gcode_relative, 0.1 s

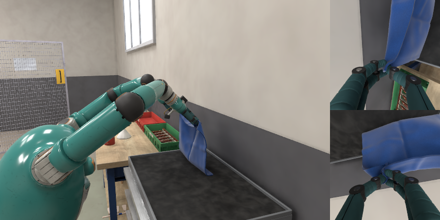R 645 -82 1203, 71 0 -70, 11 99 11, 0, tips 0 -6 145, 12 7 148, -12 8 146. L 651 140 1226, 75 2 -66, -66 -1 -75, 0, tips 0 6 145, 12 -4 147, -12 -1 146. Camera 203 -1064 1469, 28 94 -19, 96 -29 -2

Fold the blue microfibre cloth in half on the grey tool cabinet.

G4 P0
